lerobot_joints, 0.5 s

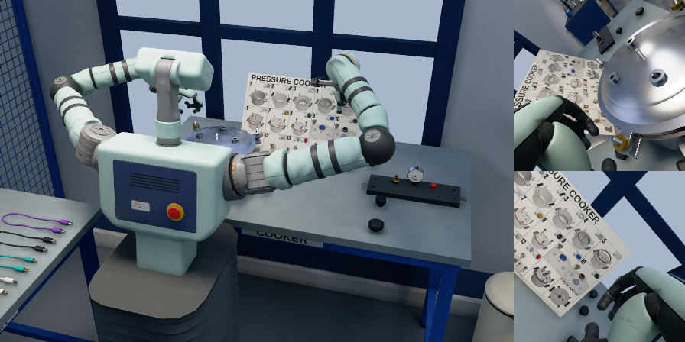R joints 70 107 -32 112 123 -91 61, 463 -378 1143, 0 0 -100, 100 0 0, 9, tips 14 24 91, 15 55 92, 6 36 62. L joints 91 73 -59 110 129 -74 8, 484 133 1057, 3 1 -100, -34 94 0, 19, tips 14 -17 91, 14 -61 92, 5 -37 63. Torso joints 204. Base. Camera -1162 -621 1924, 81 26 -52, 29 -96 -1
{"right_j1.pos": 69.9, "right_j2.pos": 106.6, "right_j3.pos": -32.1, "right_j4.pos": 112.3, "right_j5.pos": 123.2, "right_j6.pos": -90.8, "right_j7.pos": 60.6, "right_grip.pos": 12, "right_thumb_x.pos": 14.3, "right_thumb_y.pos": 23.9, "right_thumb_z.pos": 90.7, "right_index_x.pos": 14.9, "right_index_y.pos": 55.2, "right_index_z.pos": 91.6, "right_middle_x.pos": 5.7, "right_middle_y.pos": 36.4, "right_middle_z.pos": 61.9, "left_j1.pos": 90.5, "left_j2.pos": 73.1, "left_j3.pos": -59.2, "left_j4.pos": 109.9, "left_j5.pos": 129.2, "left_j6.pos": -73.5, "left_j7.pos": 7.8, "left_grip.pos": 24, "left_thumb_x.pos": 13.5, "left_thumb_y.pos": -17.3, "left_thumb_z.pos": 90.8, "left_index_x.pos": 13.7, "left_index_y.pos": -61.2, "left_index_z.pos": 92.0, "left_middle_x.pos": 5.5, "left_middle_y.pos": -36.8, "left_middle_z.pos": 62.7, "t1.pos": 204.2, "forward.pos": 0.0, "left.pos": 0.0, "turn_left.pos": 0.0}

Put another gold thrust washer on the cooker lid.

{"right_j1.pos": 70.0, "right_j2.pos": 106.6, "right_j3.pos": -32.1, "right_j4.pos": 112.3, "right_j5.pos": 123.2, "right_j6.pos": -90.9, "right_j7.pos": 60.7, "right_grip.pos": 12, "right_thumb_x.pos": 14.4, "right_thumb_y.pos": 24.2, "right_thumb_z.pos": 91.0, "right_index_x.pos": 14.3, "right_index_y.pos": 55.9, "right_index_z.pos": 91.8, "right_middle_x.pos": 5.7, "right_middle_y.pos": 36.4, "right_middle_z.pos": 62.0, "left_j1.pos": 79.9, "left_j2.pos": 76.8, "left_j3.pos": -60.6, "left_j4.pos": 102.3, "left_j5.pos": 119.2, "left_j6.pos": -65.0, "left_j7.pos": 5.3, "left_grip.pos": 24, "left_thumb_x.pos": 13.5, "left_thumb_y.pos": -17.4, "left_thumb_z.pos": 90.8, "left_index_x.pos": 13.6, "left_index_y.pos": -60.8, "left_index_z.pos": 92.2, "left_middle_x.pos": 5.5, "left_middle_y.pos": -36.8, "left_middle_z.pos": 62.6, "t1.pos": 204.1, "forward.pos": 0.0, "left.pos": 0.0, "turn_left.pos": 0.0}
